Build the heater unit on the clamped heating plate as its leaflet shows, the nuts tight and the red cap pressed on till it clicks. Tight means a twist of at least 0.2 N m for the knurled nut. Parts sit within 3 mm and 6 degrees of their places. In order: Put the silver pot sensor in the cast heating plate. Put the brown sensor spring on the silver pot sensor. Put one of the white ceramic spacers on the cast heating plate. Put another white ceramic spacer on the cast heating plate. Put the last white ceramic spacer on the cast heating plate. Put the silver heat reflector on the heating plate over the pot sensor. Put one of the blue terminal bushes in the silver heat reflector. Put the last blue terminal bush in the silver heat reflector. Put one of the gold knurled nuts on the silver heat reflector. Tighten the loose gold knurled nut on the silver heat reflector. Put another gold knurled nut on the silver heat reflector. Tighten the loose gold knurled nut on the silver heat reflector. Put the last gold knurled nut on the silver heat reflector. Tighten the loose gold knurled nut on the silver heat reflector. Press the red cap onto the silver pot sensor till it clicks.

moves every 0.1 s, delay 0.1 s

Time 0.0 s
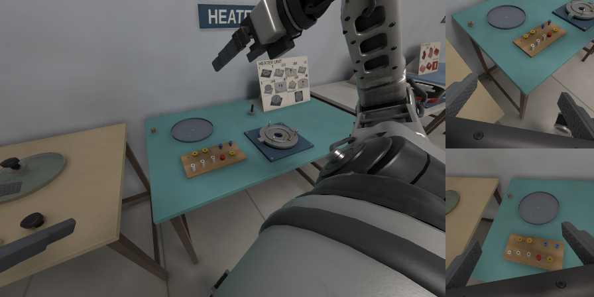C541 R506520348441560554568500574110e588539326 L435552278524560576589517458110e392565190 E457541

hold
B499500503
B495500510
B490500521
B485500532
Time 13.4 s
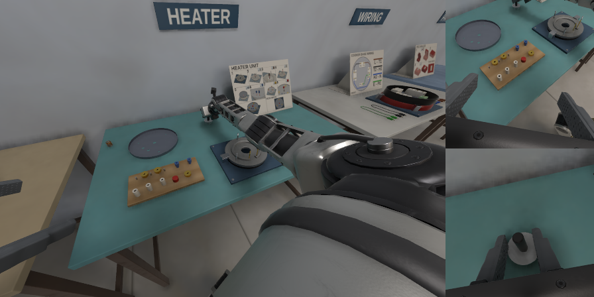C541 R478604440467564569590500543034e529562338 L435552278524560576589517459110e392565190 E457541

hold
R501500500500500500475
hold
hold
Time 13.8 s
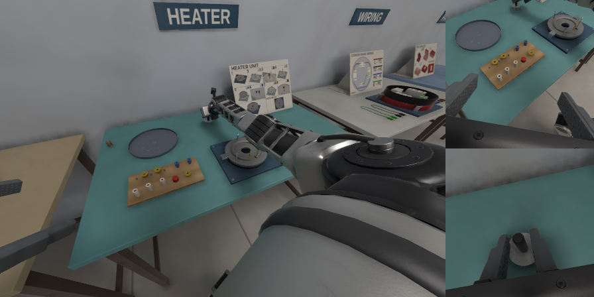C541 R478605440467564569590500543029e529562338 L435552278524560576589517458110e392565190 E457541

hold
R500500500500500500496
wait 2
R500487500
R500473500
R501466498
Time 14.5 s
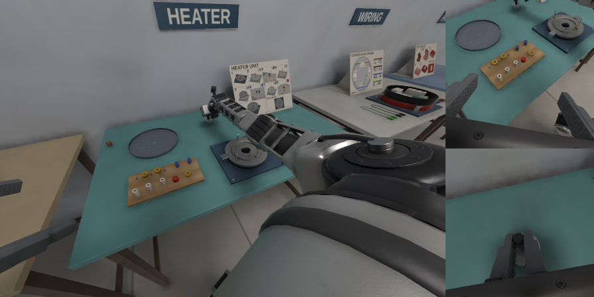C541 R478601440467564569590500543013e530562338 L435552278524560576589517458110e392565190 E457541

R503467495e513500501
R509471486500498501500
R516476476500495501500
R522484465500492500500
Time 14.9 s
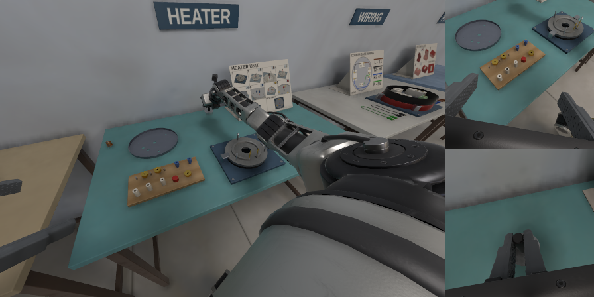C541 R481587435465564569589500545013e537562338 L435552278524560576589517458110e392565190 E457541

R526492456500491500500
R529496452500491500500
R528496453499491500500
R525496458499491500500
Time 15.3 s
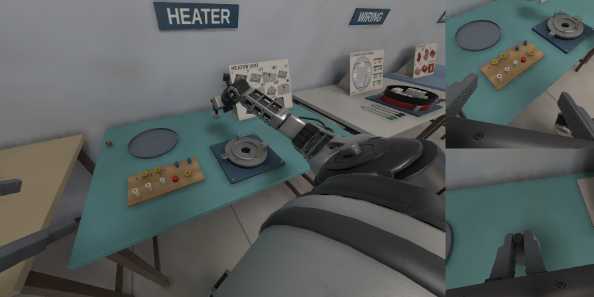C541 R493583417457563564583500555013e563565333 L435552278524560576589517458110e392565190 E457541

R522497464499492500500
R519498467499493500500
R516498471499494500500e533470485
R513498474500495500500e523487484
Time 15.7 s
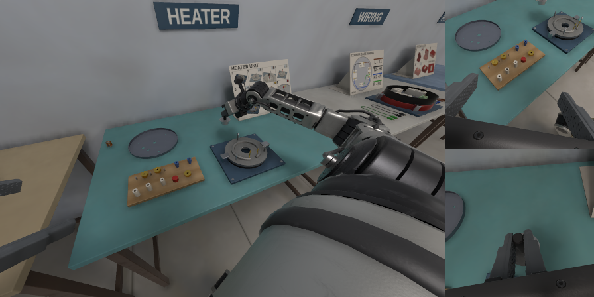C541 R502582401451564559577500564013e584555325 L435552278524560576589517458110e392565190 E457541

R512498476500495501500e516509480
R515498476500495501500e512526475
R522497468500494500500e513534466
R527497458499493500500e515534456
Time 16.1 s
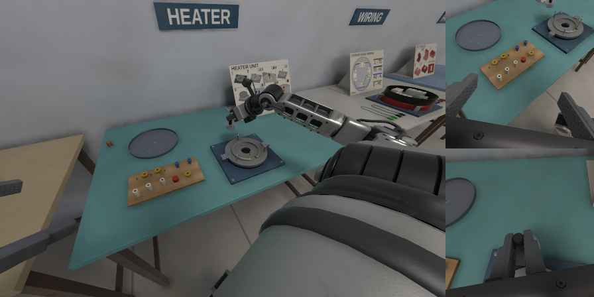C541 R508581390446564555571500570013e592557317 L435552278524560576589517458110e392565190 E457541

R530499455500492500500
R528503458500491500500
R520512469499494500500
R512520481499497500500
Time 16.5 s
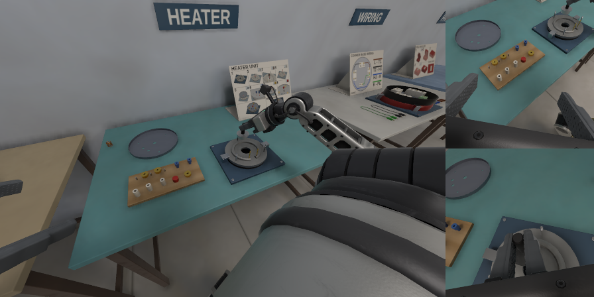C541 R520581372440564548562500578013e598570297 L435552278524560576589517458110e392566190 E457541

R506525492
R503525497
R501516499
R500506500500500500500
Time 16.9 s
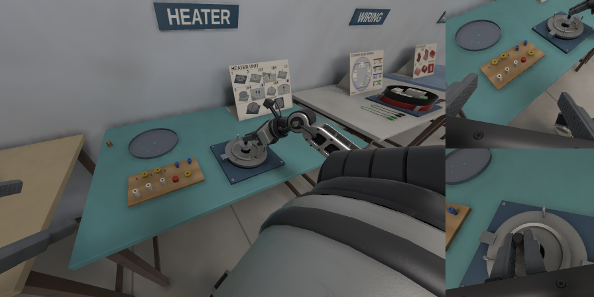C541 R522591368439564547561500579013e598574288 L435552278524560576589517458110e392566190 E457541

hold
hold
R503500505
R506500510
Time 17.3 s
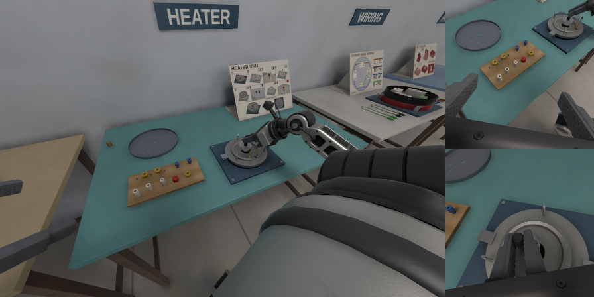C541 R522592369439564547561500579013e598575287 L435552278524560576589517458110e392566190 E457541

R504502508
R501505503
R500508500
R501511499
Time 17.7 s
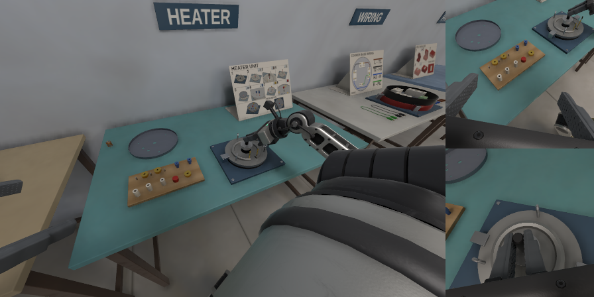C541 R524593371439564547561500579013e598575289 L435552278524560576589517458110e392566190 E457541

R500512500
R500511500
R500509500
R500508500
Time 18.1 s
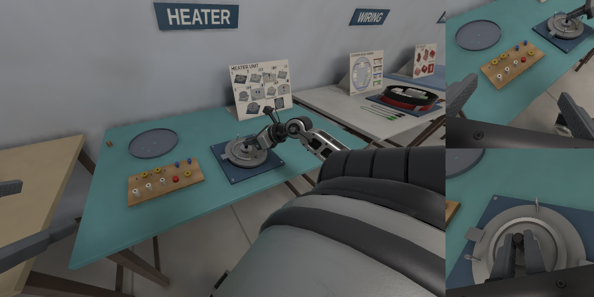C541 R524598371439564547561500579013e597576287 L435552278524560576589517458110e392566190 E457541

R500505500
R500503500
R500501500
hold
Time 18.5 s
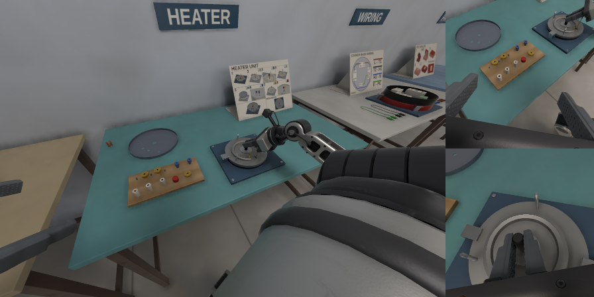C541 R524600371439564547561500579013e597577287 L435552278524560576589517458110e392566190 E457541

hold
R500500500500500500517
hold
hold
hold
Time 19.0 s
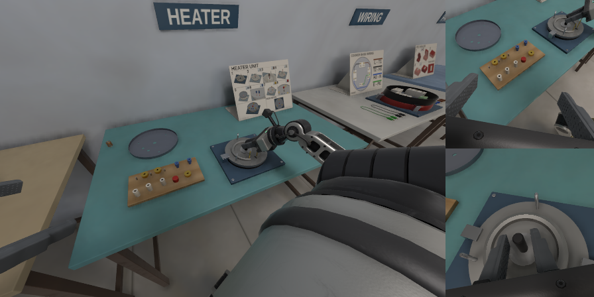C541 R524600371439564547561500579030e597577287 L435552278524560576589517458110e392566190 E457541

R500494500
R500482500
R500473500
R500468499500500500504
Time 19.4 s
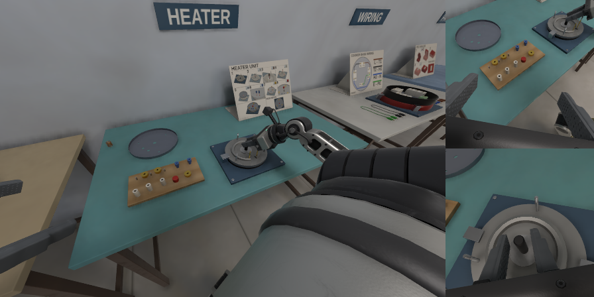C541 R524597371439564547561500579030e597576287 L435552278524560576589517458110e392566190 E457541

R500463500
R499457500
R499458500
R500465500e503487515
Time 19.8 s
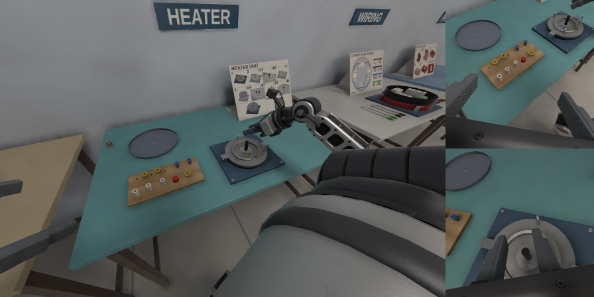C541 R524581371439564547561500579034e599572292 L435552278524560576589517458110e392566190 E457541

R500477500
R500490500
hold
hold
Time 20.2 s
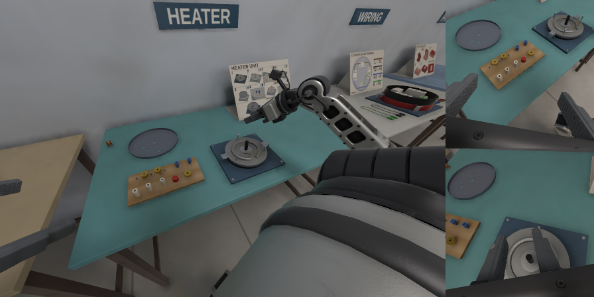C541 R524570371439564547561500579034e599568297 L435552278524560576589517459110e392565190 E457541

B501500499
B509500490
B523499473
L499501502 B539498456
R500501502 B550498445
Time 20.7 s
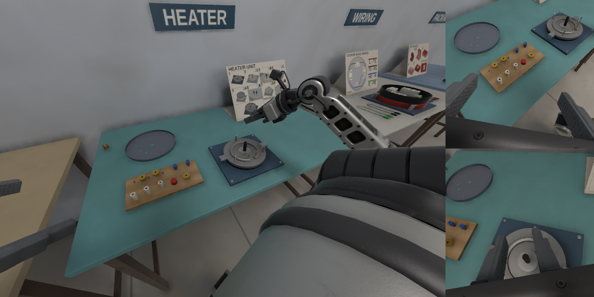C541 R524569371439564547561500579034e599568298 L435552278524560576589517459110e392565190 E456541

B553498441
B550498445
B540498455
B525499472
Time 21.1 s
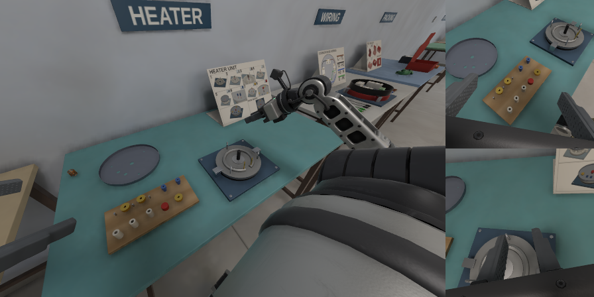C541 R524570371439564547561500579034e600568297 L435552278524560576589517458110e392565190 E457541

R500500499 B508499488
R500499498 B495500491
R500499499 B486500480
B480501466
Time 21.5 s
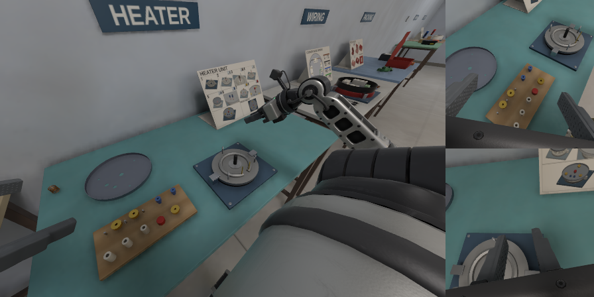C541 R524570371439564547561500579034e600568297 L435552278524560576589517458110e392565190 E457541

R502500500 B475501453
B471501443
L501500500 B467502435
R501500499 B464503429
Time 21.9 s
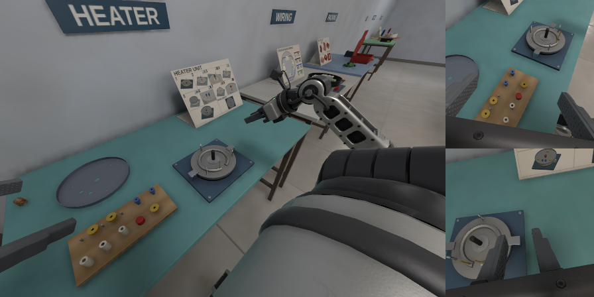C541 R524570371439564547561500579034e599568297 L435552278524560576589517458110e392565190 E457541

B461503425
B461503424
B462503426
B464502430
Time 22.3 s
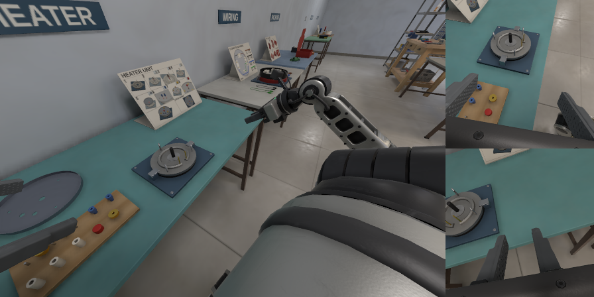C541 R524570371439564547561500579034e599568297 L435552278524560576589517458110e392565190 E457541

B467502437
B472502445
B477501456
R498500501 B483500468
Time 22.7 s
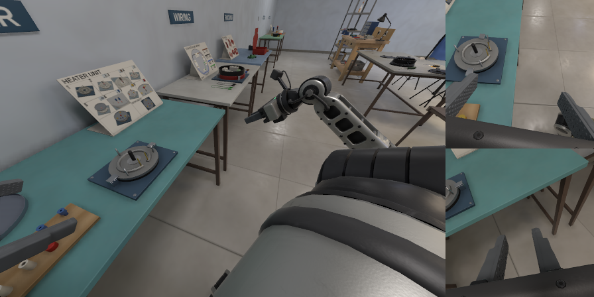C541 R524570371439564547561500579034e599568297 L435552278524560576589517459110e392565190 E456541

B490500481
R498500501 L499500500 B499500492
B511500499
B527500501
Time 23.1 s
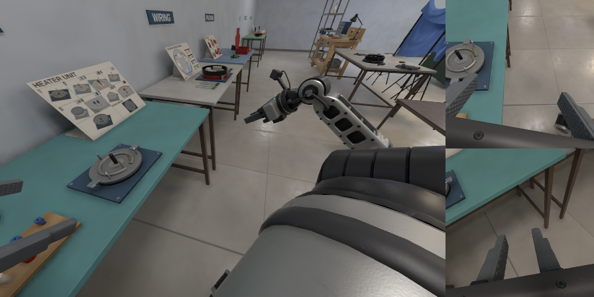C541 R524570371439564547561500579034e599568297 L435552278524560576589517459110e392565190 E456541

B541500500
B550500499
B554500499
B551500500
